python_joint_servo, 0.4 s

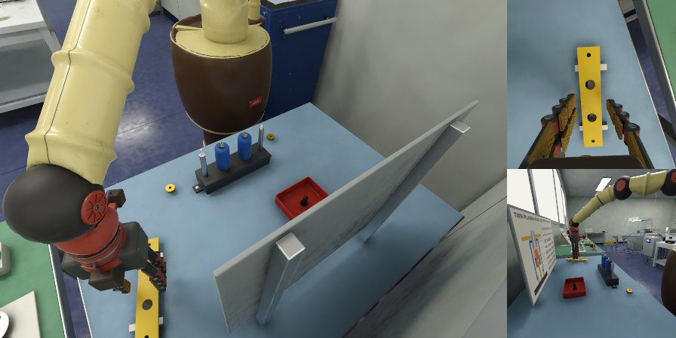R joints 50 60 14 44 0 61 -21, 553 -618 875, 0 1 -100, -49 -87 0, 53. Torso joints 258. Camera 785 -570 1377, -46 45 -76, 67 74 4
arm.servo_j([0.870, 1.055, 0.248, 0.766, 0.004, 1.071, -0.365])
arm.gripper.move(0.053)
torso.move(0.258)

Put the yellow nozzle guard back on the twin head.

arm.servo_j([0.869, 1.083, 0.257, 0.757, 0.004, 1.043, -0.364])
